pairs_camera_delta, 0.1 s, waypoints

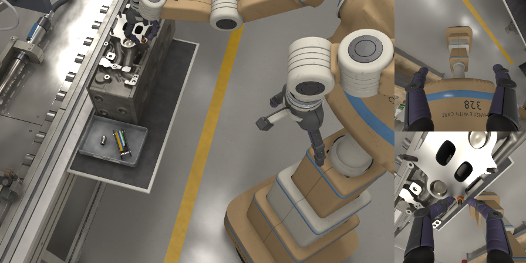R -171 -296 1295, -7 45 89, 91 -34 24, 26, tips 0 -22 146, 0 21 147. L 194 -2 797, 14 38 92, -50 -77 39, 126, tips 0 75 146, 0 -74 147. Camera 2117, 2 -47 -88

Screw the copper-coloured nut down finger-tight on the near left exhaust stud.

R: position x=-1 y=+0 z=+0 rotation rx=+3.7 ry=-25.3 rz=-49.2 thumb thumb_x=+0 thumb_y=-1 thumb_z=+0 index index_x=+0 index_y=+0 index_z=+0 | L: position x=+0 y=+0 z=+0 rotation rx=+0.3 ry=+0.2 rz=-0.2
